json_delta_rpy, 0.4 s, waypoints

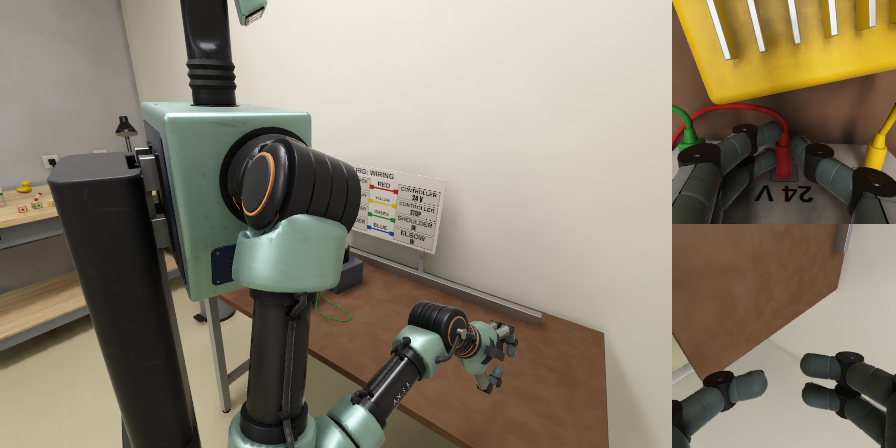R 473 -307 237, 78 -14 -61, 62 26 74, 22, tips 0 -20 130, 12 19 131, -12 20 131. L 360 672 57, 6 1 -100, -10 100 0, 5, tips 0 12 145, 12 -9 147, -12 -11 147. Base. Camera -76 -526 717, 51 77 -38, 84 -55 2

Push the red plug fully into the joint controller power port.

{"right": {"position": {"x": -0.8, "y": -0.3, "z": 0.3}, "rotation": {"roll": 0.0, "pitch": -0.1, "yaw": 0.0}, "thumb": {"thumb_x": 0.0, "thumb_y": -0.4, "thumb_z": -0.8}, "index": {"index_x": 0.0, "index_y": 0.1, "index_z": -0.7}, "middle": {"middle_x": 0.0, "middle_y": -0.3, "middle_z": -0.1}}, "left": {"position": {"x": -0.5, "y": -1.1, "z": -0.6}, "rotation": {"roll": -0.1, "pitch": 0.3, "yaw": 0.0}, "grip": 0.00, "thumb": {"thumb_x": 0.0, "thumb_y": -22.8, "thumb_z": -11.7}, "index": {"index_x": 0.0, "index_y": 17.5, "index_z": -8.5}, "middle": {"middle_x": 0.0, "middle_y": 17.6, "middle_z": -8.3}}, "base": {"forward": -0.1, "left": 0.0, "turn_left": 0.0}}
